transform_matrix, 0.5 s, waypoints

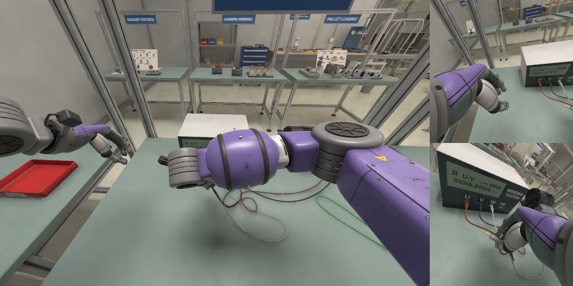R 443 35 108, 4 5 -100, 83 -56 0, 6, tips 15 36 124, 24 58 125, 6 55 126, -10 42 56. L 432 275 241, 13 -35 -93, -94 -34 0, 23, tips 15 -27 124, 24 -65 125, 6 -66 125, -10 -40 66. Base. Camera 152 4 522, 78 4 -63, 5 -100 0
right matrix: 0.561 0.827 0.035 0.443 0.825 -0.562 0.052 0.035 0.062 0.000 -0.998 0.108; gripper: 0.006; thumb: 0.015 0.036 0.124; index: 0.024 0.058 0.125; middle: 0.006 0.055 0.126; ring: -0.010 0.042 0.056
left matrix: 0.317 -0.940 0.125 0.432 -0.872 -0.341 -0.351 0.275 0.373 0.002 -0.928 0.241; gripper: 0.023; thumb: 0.015 -0.027 0.124; index: 0.024 -0.065 0.125; middle: 0.006 -0.066 0.125; ring: -0.010 -0.040 0.066
base: 0.000 0.000 0.000

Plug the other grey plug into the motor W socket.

right matrix: 0.788 0.615 0.038 0.457 0.614 -0.789 0.030 -0.087 0.048 0.000 -0.999 0.104; gripper: 0.000; thumb: 0.016 0.049 0.120; index: 0.023 0.050 0.124; middle: 0.006 0.049 0.123
left matrix: 0.317 -0.940 0.125 0.432 -0.872 -0.341 -0.351 0.275 0.372 0.002 -0.928 0.241; gripper: 0.024; thumb: 0.015 -0.027 0.125; middle: 0.006 -0.067 0.125
